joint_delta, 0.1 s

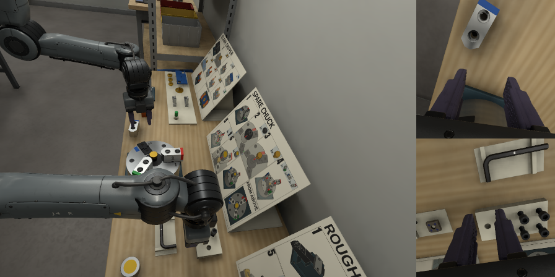R joints 7 0 -1 83 -2 -89 0, 470 -238 112, 0 0 -100, -5 100 0, 27. L joints -12 3 1 101 -69 -87 -7, 313 195 104, 0 0 -100, 97 25 0, 50. Torso joints 699. Base. Camera 404 -433 663, 20 68 -70, 98 -13 15

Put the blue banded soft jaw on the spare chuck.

R500500500499500501500500 L481623436490522613426500 B500500500
